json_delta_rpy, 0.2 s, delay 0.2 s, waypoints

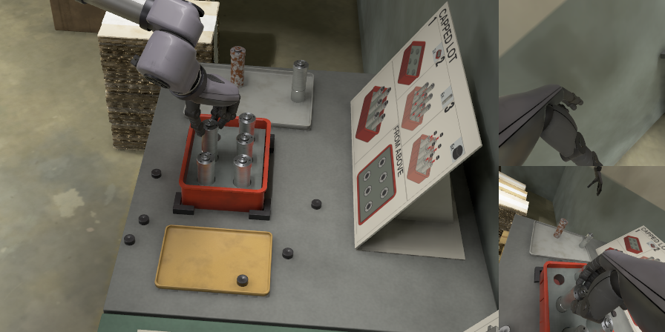R 373 -440 943, 0 0 -100, 49 87 0, 25, tips 15 27 124, 22 66 125, 5 66 125, -12 42 56, -28 40 51. L 592 425 1036, 0 0 -100, -100 0 0, 96, tips 15 12 123, 26 -105 124, 5 -106 125, -16 -106 122, -40 -102 103. Base. Camera 647 -1364 1751, -15 71 -69, 97 24 4

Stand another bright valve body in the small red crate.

{"right": {"position": {"x": 0.2, "y": -0.5, "z": -9.1}, "rotation": {"roll": -0.1, "pitch": 0.1, "yaw": -0.7}, "grip": 0.11, "thumb": {"thumb_x": 3.2, "thumb_y": 27.6, "thumb_z": -9.5}, "index": {"index_x": -0.9, "index_y": -14.6, "index_z": -4.2}, "middle": {"middle_x": 0.0, "middle_y": -13.7, "middle_z": -5.3}, "ring": {"ring_x": 0.0, "ring_y": 1.0, "ring_z": 0.0}, "little": {"little_x": 0.2, "little_y": 0.1, "little_z": -0.1}}, "left": {"position": {"x": 0.2, "y": -0.2, "z": 0.0}}, "base": {"forward": 0.2, "left": -0.5, "turn_left": 0.0}}
